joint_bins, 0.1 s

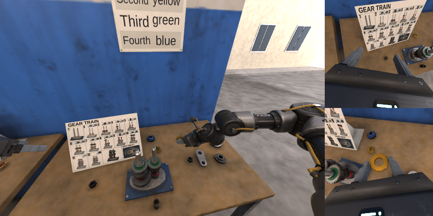R joints 98 52 -107 126 -42 -32 -56, 559 -219 978, 62 33 -71, 47 -88 0, 53. L joints 138 76 -119 122 -61 3 -65, 515 409 1116, 59 -27 -77, -41 -91 0, 88. Torso joints 725. Base. Head -11 30. Camera 139 -18 1446, 85 -17 -50, -20 -98 0

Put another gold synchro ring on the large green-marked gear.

139 116 129 136 112 126 157 82 128 128 128 128 128 128 128 205 128 128 128 128 128 128
